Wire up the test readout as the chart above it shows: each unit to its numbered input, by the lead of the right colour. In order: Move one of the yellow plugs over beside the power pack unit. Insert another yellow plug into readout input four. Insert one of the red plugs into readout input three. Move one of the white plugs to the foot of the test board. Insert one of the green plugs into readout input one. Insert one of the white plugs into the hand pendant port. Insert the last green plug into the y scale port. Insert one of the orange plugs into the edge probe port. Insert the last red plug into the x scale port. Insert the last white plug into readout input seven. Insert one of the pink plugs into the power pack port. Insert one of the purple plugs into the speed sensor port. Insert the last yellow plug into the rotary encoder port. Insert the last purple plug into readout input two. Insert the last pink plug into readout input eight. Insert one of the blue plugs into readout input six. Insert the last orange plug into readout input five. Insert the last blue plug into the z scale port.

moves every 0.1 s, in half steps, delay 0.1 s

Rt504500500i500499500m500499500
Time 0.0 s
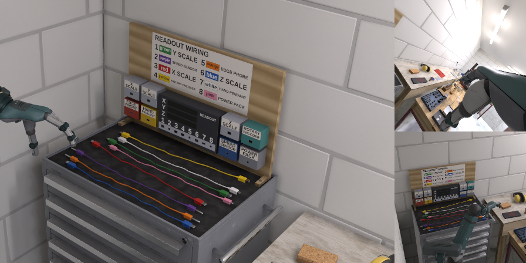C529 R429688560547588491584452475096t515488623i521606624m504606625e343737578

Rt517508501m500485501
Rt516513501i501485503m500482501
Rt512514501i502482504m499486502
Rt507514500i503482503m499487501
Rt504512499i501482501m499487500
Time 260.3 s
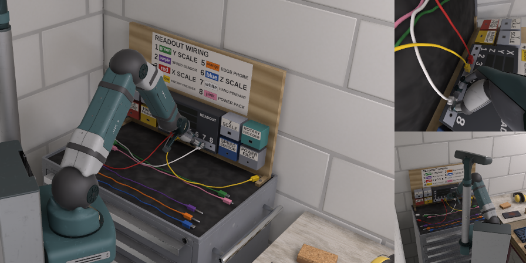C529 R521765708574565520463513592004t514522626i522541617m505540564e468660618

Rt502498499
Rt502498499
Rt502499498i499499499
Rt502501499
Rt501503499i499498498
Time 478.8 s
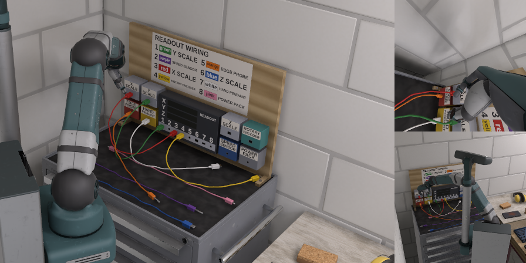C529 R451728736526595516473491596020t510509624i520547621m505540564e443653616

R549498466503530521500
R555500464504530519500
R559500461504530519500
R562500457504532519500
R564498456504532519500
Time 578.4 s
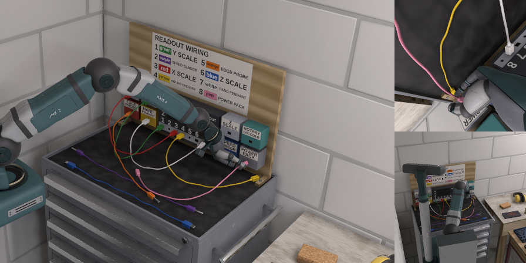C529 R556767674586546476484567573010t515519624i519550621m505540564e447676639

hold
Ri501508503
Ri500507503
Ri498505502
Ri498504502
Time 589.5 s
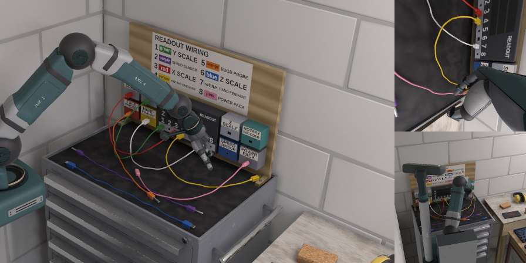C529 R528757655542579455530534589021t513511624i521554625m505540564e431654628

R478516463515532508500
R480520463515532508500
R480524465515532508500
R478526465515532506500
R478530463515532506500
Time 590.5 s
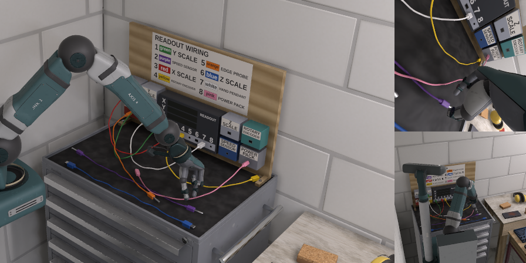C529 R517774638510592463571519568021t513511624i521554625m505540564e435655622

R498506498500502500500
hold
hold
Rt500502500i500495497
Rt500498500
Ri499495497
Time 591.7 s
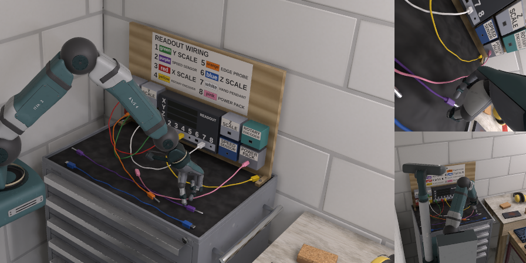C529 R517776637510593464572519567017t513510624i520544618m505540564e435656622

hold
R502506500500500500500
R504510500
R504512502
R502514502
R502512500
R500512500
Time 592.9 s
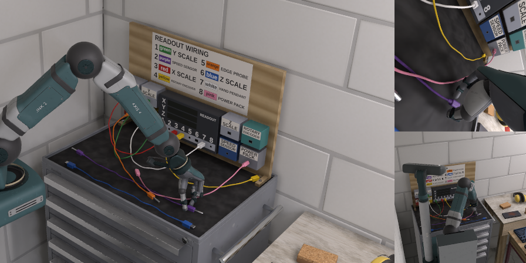C529 R518781638510593464572519567017t513510624i520544618m505540564e438659623

Rt501511501
Rt500509501
Rt501510501
Rt501510500
Rt501511500
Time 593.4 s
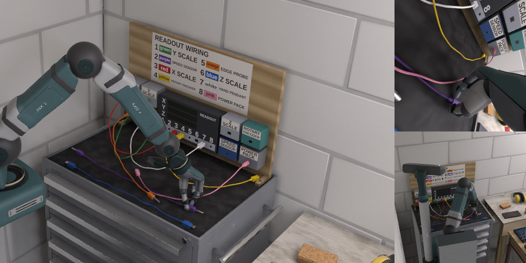C529 R518781638510593464572519567007t513520625i520544618m505540564e438659623

Rt501511500i500499499
Rt501511499i500497498
Rt502513499i500495497
Rt503516497i499493496
Rt504518496i499492496
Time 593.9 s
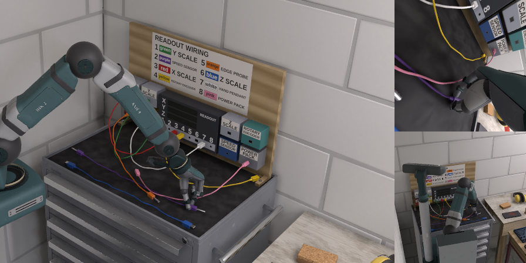C529 R518781638510593464572519567003t513525626i519546619m505540564e438659623

Rt505519496
R500502500
hold
R500502500
R496492500
R492480497
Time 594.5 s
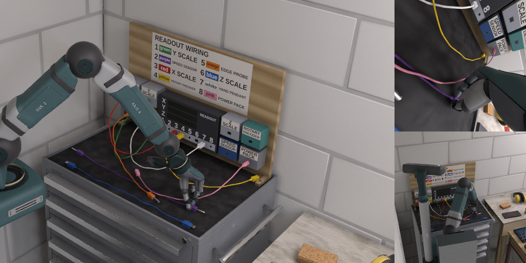C529 R517780638510593464572519567002t513527626i519547620m505540564e438658623

R485468488
R476460481500502500500
R469464472498502502500
R466468468496500501500
R469466472494496501500
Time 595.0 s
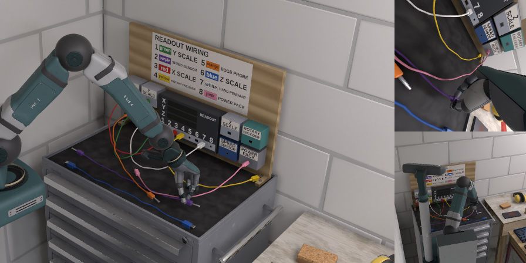C529 R512772633509592463573520566002t513527626i519547620m505540564e429651620

R472460478492490501500
R475458487490484501500
R481458494488480501500
R488466499490482501500
R494476501492486501500
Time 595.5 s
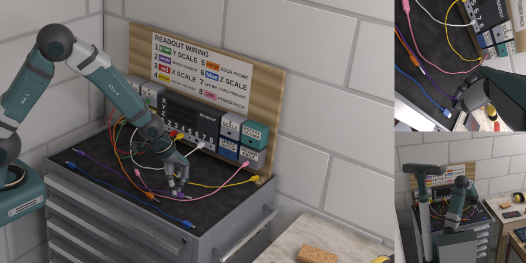C529 R505761629515589456564525573002t513527626i519547620m505540564e419644617

R498488500
hold
hold
R500500500
R500498502
R501496506498494502500
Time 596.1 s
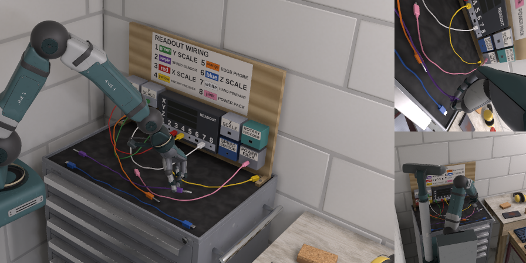C529 R505759629516588455560527575002t513527626i519547620m505540564e417644617

R502496512496490501500
R506494519494484499500
R507492525490478499500
R509492527490476501500
R508494529490476501500
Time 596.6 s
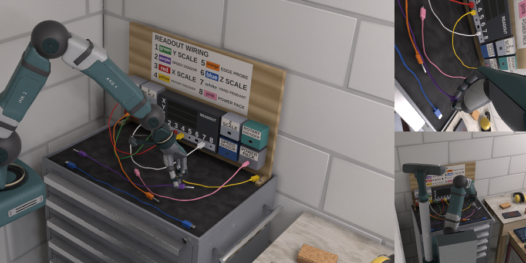C529 R506757633523585452549532581002t513527626i519547620m505540564e418644619

R510496530490476499500
R510496530490476499500
R510496530490476499500
R510498530490476501500
R510498530490476501500
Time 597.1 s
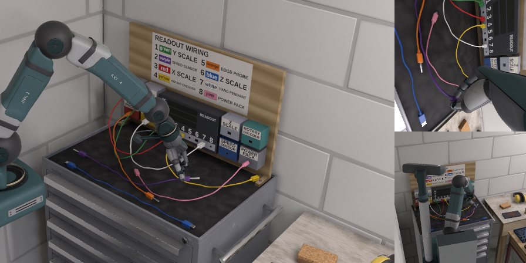C529 R510756642535580451528541587002t513527626i519547620m505540564e420646622

R512500530490476499500
R512500532492476499500
R512500532492476499500
R512502530490476499500
R512504530490476499500
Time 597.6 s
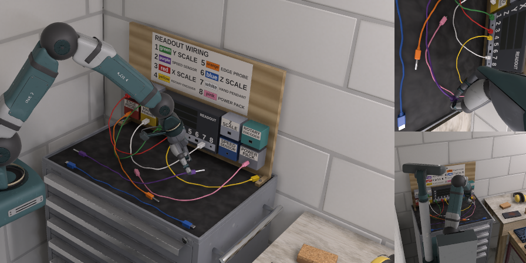C529 R514756650547575453508549587002t513527626i519547620m505540564e423648626

R514504530490476499500
R514508532490476499500
R514508532490476499500
R514510530490476499500
R514510532490476499500
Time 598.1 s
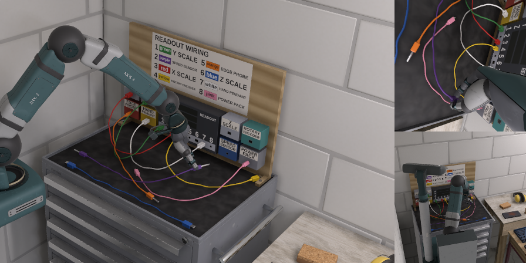C529 R518757657557571458491556582002t513527626i519548620m505540564e427651630

R516510534492476499500
R520510537492476499500
R522512537490476501500
R524514537490476501500
R525514539492476501500
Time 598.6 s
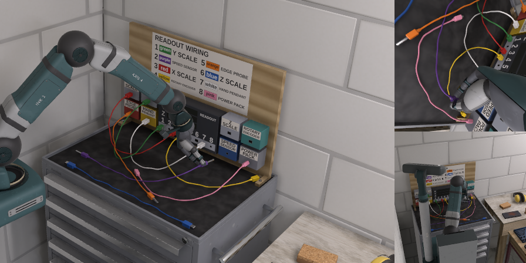C529 R523760667565568466473563573002t513527626i519548620m505540564e433658635

R527516542492478501500
R527518542492480503500
R529516542494484503500
R529514542496488501500
R524510533498492500500
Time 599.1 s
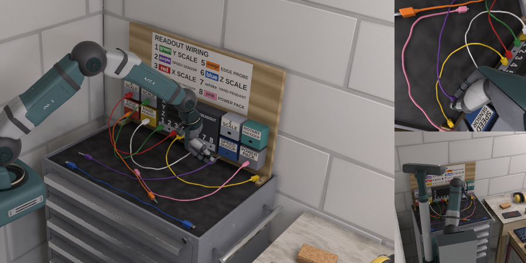C529 R531764679569567473459567562002t514527626i519548620m505540564e440668642

R517506524
R508500513
hold
R500500502
hold
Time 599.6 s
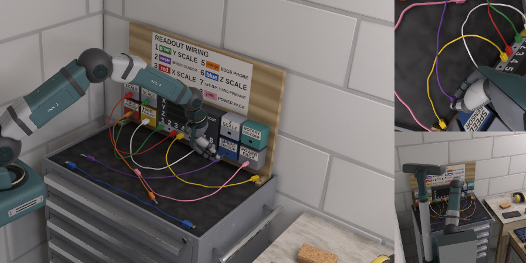C529 R534766683570567475458567561002t514527626i519548620m505540564e442671644

R500500500
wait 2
R502500500
R504500502
R503500504502500498500
R503500506502502496500
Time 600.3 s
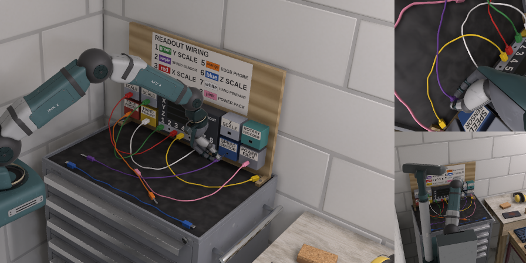C529 R535766684570566475458567561002t514527626i519548620m505540564e442671644

R503502506
R503502504502502498500
R503502504
R504500502
hold
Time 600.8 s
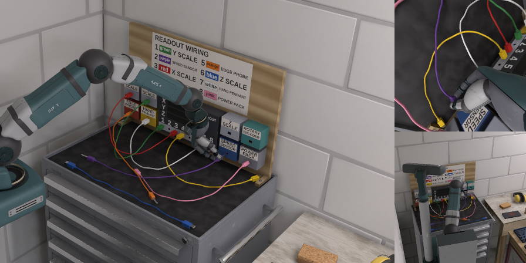C529 R535766685571566475460567563002t514527626i519548620m505540564e442672644

hold
hold
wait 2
R502500502
R503500504
R503500504
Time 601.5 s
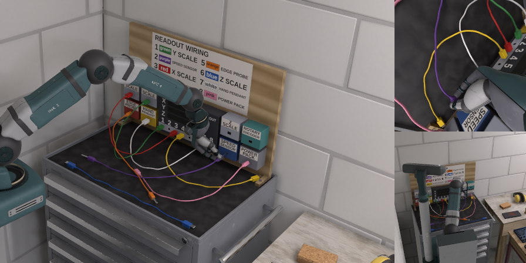C529 R536766685571566475460567563002t514527626i519548620m505540564e442673645

R503500504
R503500504
R503500504
R505500507
hold
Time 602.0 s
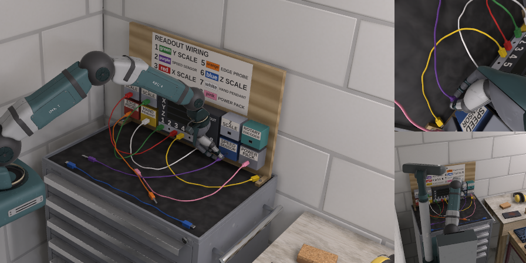C529 R537766687571566475460567563002t513527626i519548620m505540564e443674645

R502500502
hold
hold
R502500502
R503500504
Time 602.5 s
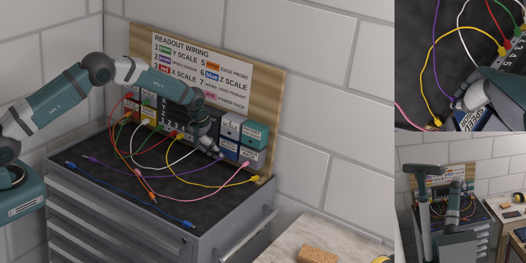C529 R537766687571566475460567563002t513527626i519548620m505540564e443674646

R505500505
R505500505t503510498i501494497
R505500505t504516496i501491495
R505498507t505520495
R505498507502500498500
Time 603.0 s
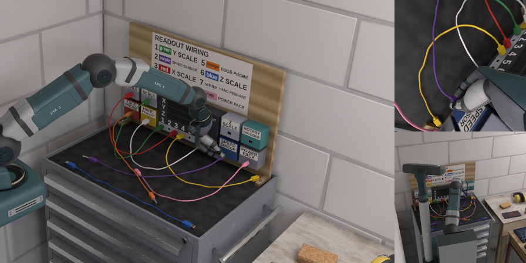C529 R538766688571566475460567563002t514527626i519548620m505540564e444676646

R505498507
Rt505520494i501491495
R504500502500500500500
hold
hold
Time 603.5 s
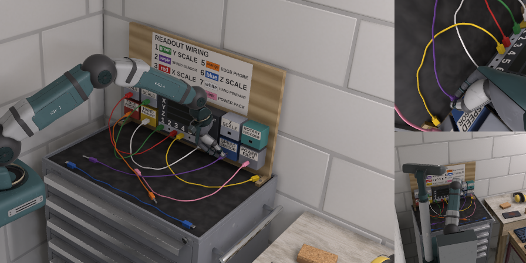C529 R539766689571566476460566563001t514528625i518549620m505540564e444676647

hold
Rt500490500i499503502
Rt501489500i500503502
Rt502488500
Rt500489499i500503502
Rt498489499
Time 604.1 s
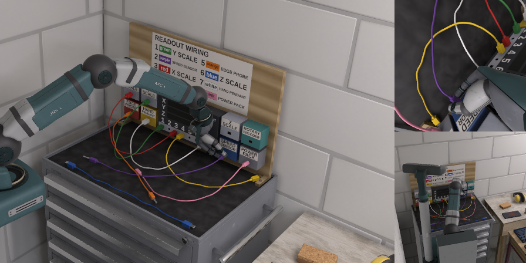C529 R539766689571566476460567563014t515517625i518552622m505540564e444676647

Rt498496499
Rt500502500i502500501
Rt501506500i502499501
hold
Rt500503500i502500501
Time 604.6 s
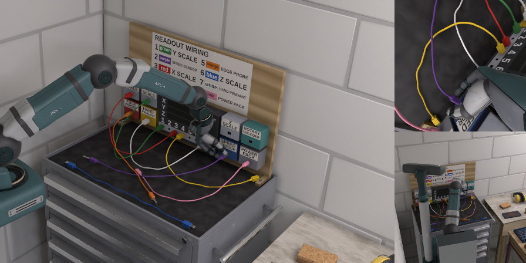C529 R539766689571566476460566563017t514514625i519554624m505540564e444676647

Rt500502500
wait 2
R498500500
R496502500
R494502497504502497500
R495502493507506491500
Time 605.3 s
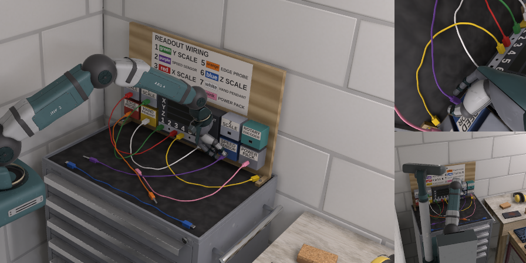C529 R539766689571566476461566564015t514517625i521554625m505540564e444675646

R497500492510508487500
R499502494512508487500
R499502494512508485500
R499502492512508485500
R499500490509506489500
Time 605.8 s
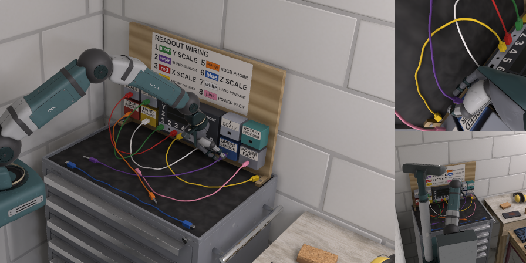C529 R538767687577559477473563573015t514517625i521554625m505540564e441670644

R499500492507504493500
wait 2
R500500500500500500500
Ri501501500
Rt501511500
Rt501512500i500496498
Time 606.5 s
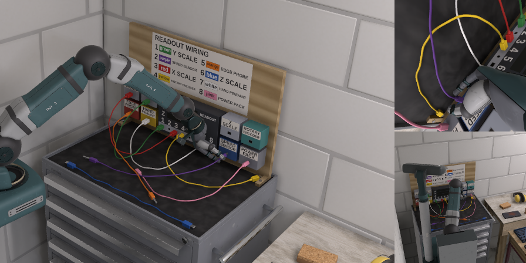C529 R538767686579556477478561576013t515519625i522555625m505540564e440669643

Rt501512500i499495497
Rt501509500i499494497
Rt501506500i499493497
Rt501506500i499492496
Rt501508499i499492496
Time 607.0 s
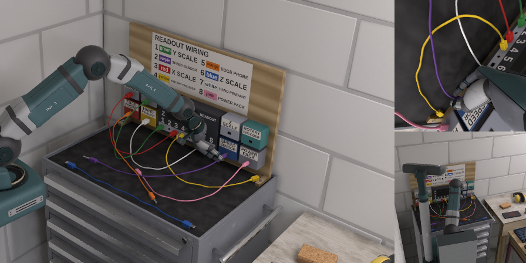C529 R538767686579557477478561576000t516531625i521548622m505540564e440669643

Rt501511498
Rt502513496i500493496
Rt502514495
Rt502514494
hold
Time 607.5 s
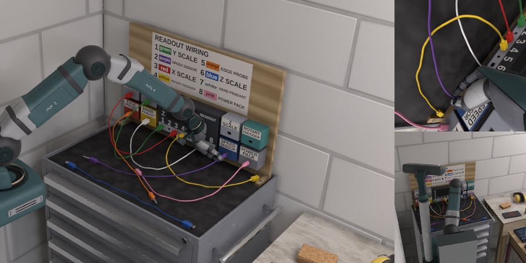C529 R538767686579557477478561576000t516534624i521548621m505540564e440669643

hold
R500500504
R499498506
R501498506
R505498509
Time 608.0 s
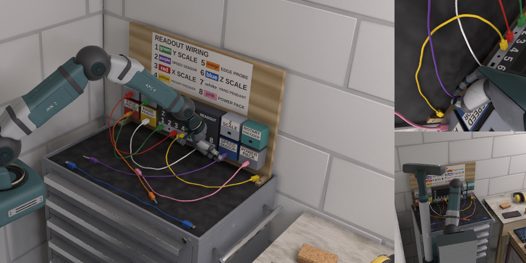C529 R538767686579557477478561576000t516533624i521547621m505540564e440669643

R505498511
R507498511t499501501i499496497
R508498513t499504501
R508496513t500508499i499495496
R509494511t500510499i499494496
